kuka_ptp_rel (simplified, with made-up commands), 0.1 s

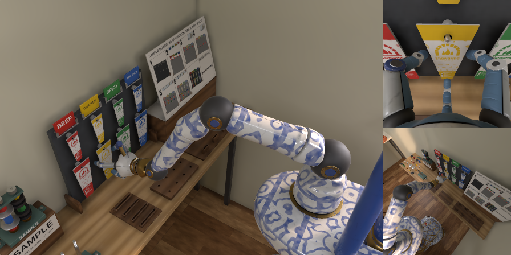R joints -18 65 1 86 30 -42 103, 777 153 123, 93 -4 -37, -22 -86 -46, 83, tips 0 -50 147, 43 25 147, -43 25 147. Torso joints 592. Base. Camera 38 791 1088, 39 -65 -65, -86 -51 0

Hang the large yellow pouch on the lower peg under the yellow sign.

PTP_REL {A1 -0.01, A2 -0.43, A3 0.10, A4 0.86, A5 -0.12, A6 -0.42, A7 0.19}
GRIP(83.8)
